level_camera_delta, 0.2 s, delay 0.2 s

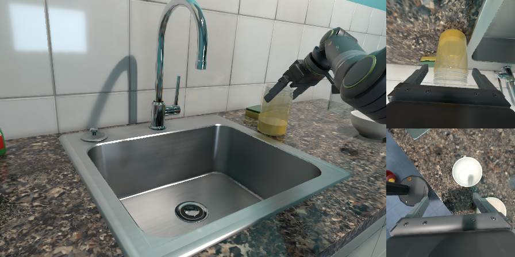R 742 48 748, -41 91 2, -4 -4 100, 110. L 284 160 801, -36 77 53, -83 0 -56, 110. Camera 1190, 3 34 94, 100 -8 0

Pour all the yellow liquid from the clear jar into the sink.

R500500500500500500500 L493515511501501500500
